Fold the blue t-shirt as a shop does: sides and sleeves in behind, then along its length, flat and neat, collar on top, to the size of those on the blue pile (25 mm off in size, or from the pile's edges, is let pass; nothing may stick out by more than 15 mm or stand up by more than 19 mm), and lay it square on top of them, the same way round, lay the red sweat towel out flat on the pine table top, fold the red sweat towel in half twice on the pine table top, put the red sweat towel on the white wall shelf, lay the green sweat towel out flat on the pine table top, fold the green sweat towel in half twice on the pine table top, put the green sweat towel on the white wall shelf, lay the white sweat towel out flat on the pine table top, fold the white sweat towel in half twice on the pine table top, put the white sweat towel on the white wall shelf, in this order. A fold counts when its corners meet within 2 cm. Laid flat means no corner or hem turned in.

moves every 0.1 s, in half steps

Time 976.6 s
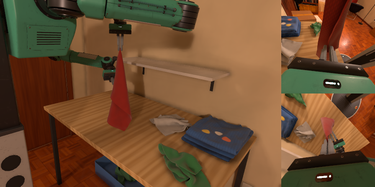C518 R468527501500600500401500488003e533486436 L465578510539547421410499456010e353540570

L499498497502500501496
hold
L498498499500500500497
hold
hold
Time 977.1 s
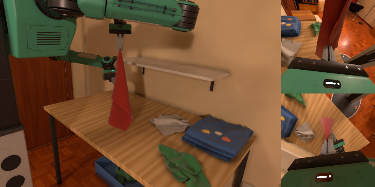C518 R468527501500600500401500488003e533486436 L465578510539547421410499456002e353540570

hold
hold
hold
hold
hold
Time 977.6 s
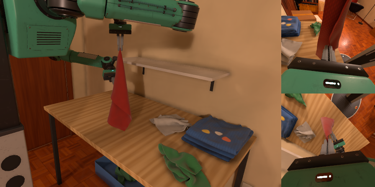C518 R468527501500600500401500488003e533486436 L465578510539547421410499456002e353540570

hold
hold
hold
hold
R499498497500508500500 L493496501502500501500
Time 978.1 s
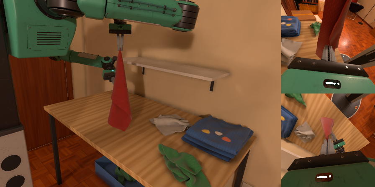C518 R468527501500600500401500489003e533486436 L465578510539547421410499456002e353540570

R500500496500516500500 L489494506505498502500
R500500496500526500500 L482492512509496504500
R502502496500534500500 L478490515510496507500
R502502496500536500500 L477490518510496507500e486470522
R502502495500538500500 L478488516510496507500
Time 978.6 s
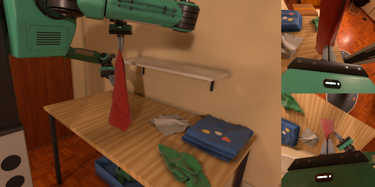C518 R468528501499600500402499517003e533487435 L460576514539555427412499452002e349534575

R502502495500538500500 L478486516512494507500
R502504495500538500500 L478486515512494507500
R501504494501538498500 L478486515510496507500
R501502494501538498500 L480484515510496507500
R502502495500538500500 L480484515512494507500
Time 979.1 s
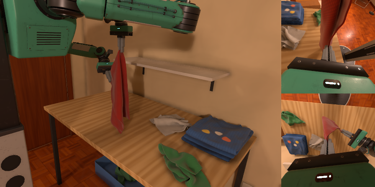C518 R469529500500600500414500551003e534488434 L454572519539565435415499448002e344527579

R502504495500538500500 L479484513512494507500
R502504495500538500500 L479482513512494507500
R502504495502538501500 L482482512510496507500
R502504495502538501500 L484480513510496507500
R503504493500538500500 L484482513512494507500
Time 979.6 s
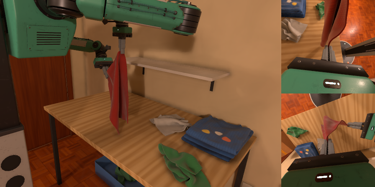C518 R470531499499600500438499578003e534489432 L449568523537574444417499444002e341521582

R503504493500538500500 L483480510512494507500
R503504493500538500500 L483480510512494507500
R502504495500538500500 L484480511513494510500
R502504495500538500500e503498493 L485478509514496513500
R503506493500538500500 L485478509516496513500
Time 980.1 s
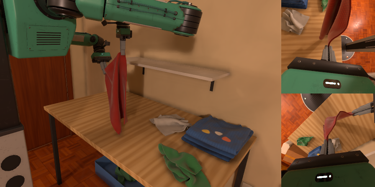C518 R471533498500600500470500595003e534490430 L445563527532584456421499439002e341515585

R503506493500538500500 L483476508516494513500
R503506493500538500500 L483476508516494513500
R505504493500538500500 L483474508516496513500
R505506493500538500500 L485472509516496513500e524470510
R503506493500536500500 L485472509514494513500e524466510
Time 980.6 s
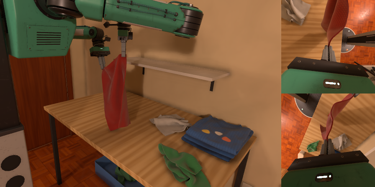C518 R473535497499600500505500600003e535492428 L441556529523593471424499435002e345508588

R503508493500538500500 L485470509515494515500e526472509
R503508493500538500500 L484470506515496515500
R503508493500538500500 L486468507516496513500
R504508491501538498500 L486468507516494513500
R504506491501538498500 L486466507516494513500
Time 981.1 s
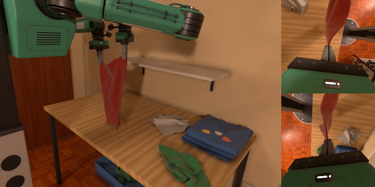C518 R474537495500600500540500592003e535494426 L437548532512598485427498431002e352500590

R505508493500538500500 L487464505516494513500
R505508493500538500500 L487464505515494515500
R503508493500536500500 L488466503513496515500
R503506493502530501500 L490470502512496512500
R502504496502522501500 L493478501509496508500
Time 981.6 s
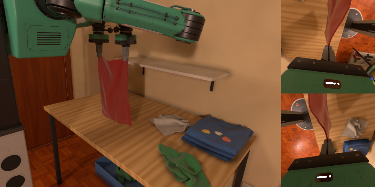C518 R476540494500600501567500575003e535496423 L435540533500600498431499428002e360493590

L496488500
L496496498502500501500
hold
hold
R499498497500502500500
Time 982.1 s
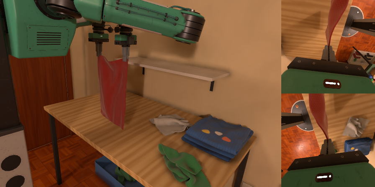C518 R476540494500600501568500573003e535496423 L434539534499600500431499428002e362492590

hold
L498498499
hold
hold
hold
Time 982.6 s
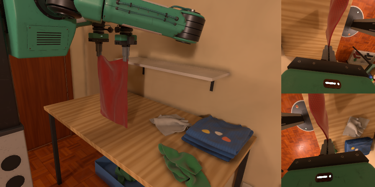C518 R476540494500600501569500573003e535496422 L434539534499600500431499428002e361492590

hold
hold
hold
hold
hold
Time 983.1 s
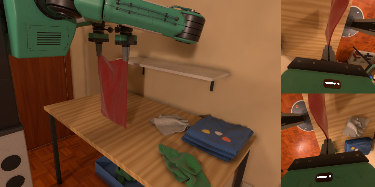C518 R476540494500600501569500573003e535496422 L434539534499600500431499428002e361492590

hold
hold
hold
hold
hold
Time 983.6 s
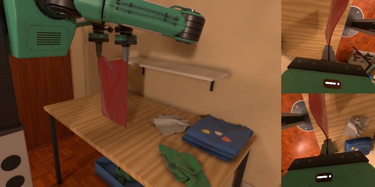C518 R476540494500600501569500573003e535496422 L434539534499600500431499428002e361492590

hold
hold
hold
hold
R499500497
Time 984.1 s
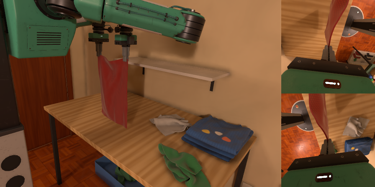C518 R476540494500600501569500573003e535496422 L434539534499600500431499428002e361492590

R500500496 L497500501
R503502493 L495502502
R503504493 L492504503
R503504493 L492504503
hold
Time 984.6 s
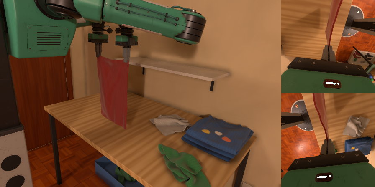C518 R477541493500600501569500573003e535497421 L433540535499600500431499428002e360492591

hold
hold
hold
hold
hold
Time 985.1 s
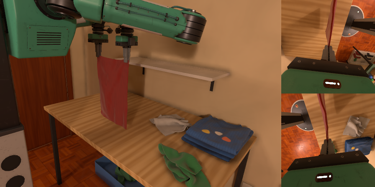C518 R477541493500600500569500573003e535497420 L433540535499600500431499428002e360492591

R498496499
hold
R498498499
hold
hold
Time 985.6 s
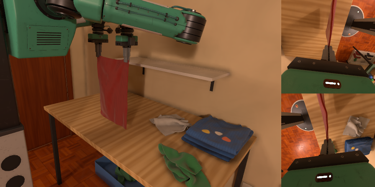C518 R477541493500600501569500573003e535497421 L433540535499600500431499428002e360492591

hold
B497502500
B488507500
B476514501
B465521501
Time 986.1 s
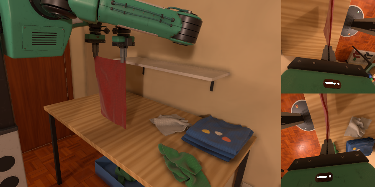C518 R470541491499600500569500573003e529497419 L427540533499600500431499428002e354492589

B456526501
L487496499 B451529501
B448530501
B449529501
B453527501
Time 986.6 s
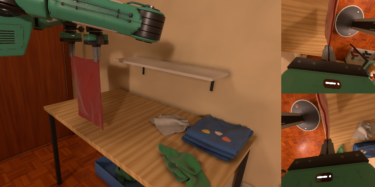C518 R438541483500600501568500573003e500497411 L394540524500600500431499428002e324492580

R504502500500500500500 B459524501
B469519501
B480512501
B491505500
hold
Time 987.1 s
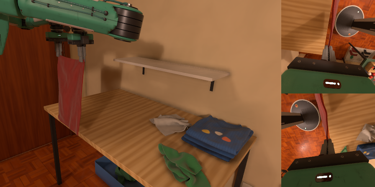C518 R424541479500600500568499573003e484497407 L380540521500600499431500427002e307493576

hold
hold
hold
hold
hold
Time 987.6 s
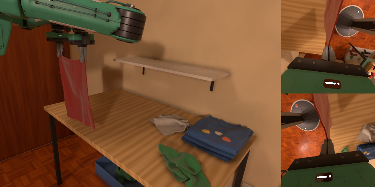C518 R425541479500600501568499573003e484497407 L381540520500600500431499427002e307492576

hold
hold
hold
hold
hold
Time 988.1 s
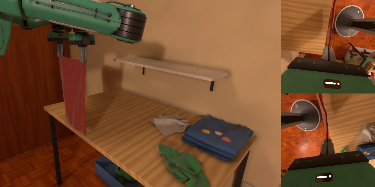C518 R425541479500600501568500573003e484497407 L381540521499600500431499427002e307492576

hold
hold
hold
hold
hold
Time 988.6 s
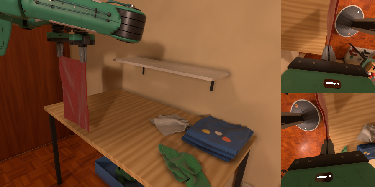C518 R425541479500600500568500573003e484497407 L381540521499600500431499427002e307492576

hold
R487504485497500503500 L487504485497500503500
R474512474493502506500 L474512474493500506500
R469524467490502509500 L470522469492500508500
R471534468489502510500 L470534469490500509500
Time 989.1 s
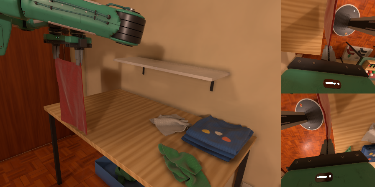C518 R420545474495600495568507573003e484499407 L376544516495600495431493428002e306495576

R480548476490502509500 L479548478490500509500
R490558489493502506500 L490558489
R495566496 L493564495497500503500
R499566497499500502500 L496564498497500503500
R507560505 L504560506500500500500
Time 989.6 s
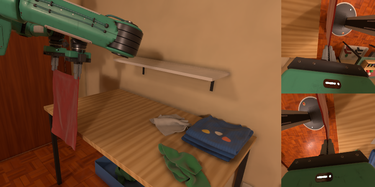C518 R419562472491599490569513572003e482508404 L375561514491599490431486429002e304504574

R515550515503500499500 L513552515503500497500
R526548526503500497500 L524550526503500497500
R533546534504500495500 L533548534503500497500
R536546538 L536544538503500497500e512508497
R537546536503500497500 L534544537504498495500e515508496
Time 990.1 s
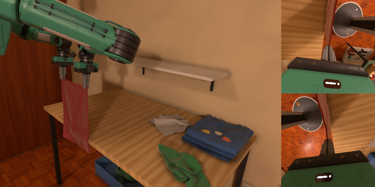C518 R427575481493599492569510572003e480513405 L383574523493599493431490428002e306509572

R534546532504500495500 L531546533504498495500
R528546530504500495500 L528548530503500497500
R527548529503500497500e494510515 L527550529503500497500
R528548530503500497500 L527550529504500495500
R528548530504500495500 L527548529504500495500
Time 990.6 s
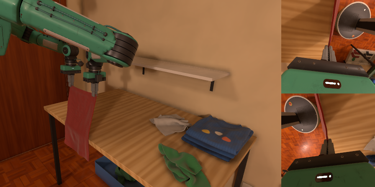C518 R435589489496600495569506572003e478517408 L391588531496600496431494428002e309514570

R527550527504502495500 L527550529504500495500
R529550528503502497500 L527550529
R527548527505500498500 L527548527503500497500
R527548527 L527550529504500495500
R526548525504500495500 L523548527504500495500
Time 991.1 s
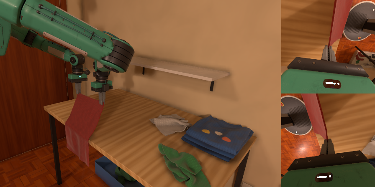C518 R443603497498600498569502572003e475522412 L399602540499600498431498428002e314519567

R519540521 L518538519
R513526515 L513526515503498497500
R508512506 L508512508
hold
R499498497503500499500
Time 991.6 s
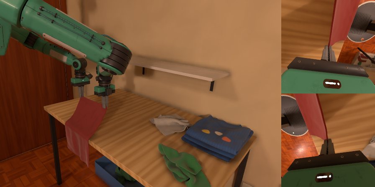C518 R446609500500600500569501572003e472525415 L402607542500600500431500428002e316522565

hold
hold
R498498499
hold
hold
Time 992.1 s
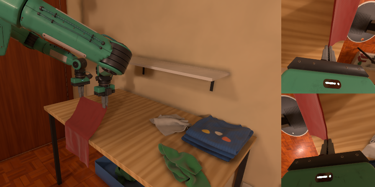C518 R446609500500600500569500573003e473525415 L402607542500600500431500428002e316522565

L496498500
hold
hold
hold
hold
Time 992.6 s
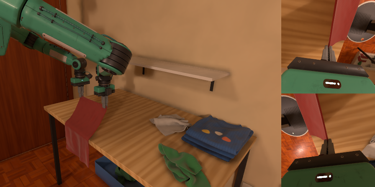C518 R446609500500600500569500573003e473525415 L402607543500600500431500427002e316522565

hold
B505500500
B514500500
B524500500
B533500501
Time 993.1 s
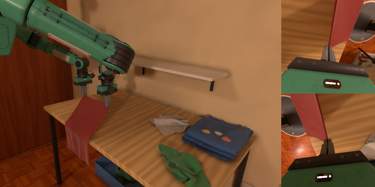C518 R451608505500600500569500573003e476525419 L406607547500600500431500428002e320522569

B541500501
B546500500
B549500500
B548500501
B546499501
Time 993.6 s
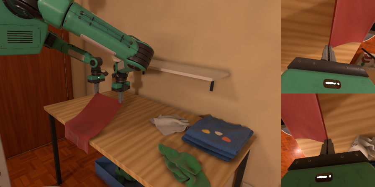C518 R468609524500600500569500573003e493525437 L424608567500600500431500427002e336522587

B540499500
B532500500
B524500500
B514500500
hold
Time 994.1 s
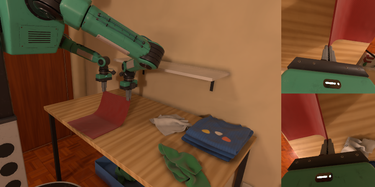C518 R478609534499600500569500573003e504525448 L433608576500600500431500427002e347522598

hold
hold
hold
hold
L502500501
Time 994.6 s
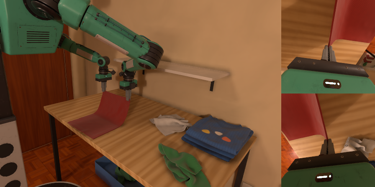C518 R477609534500600500569500573003e504525448 L433608576500600500431500427002e347522598

hold
hold
hold
hold
hold
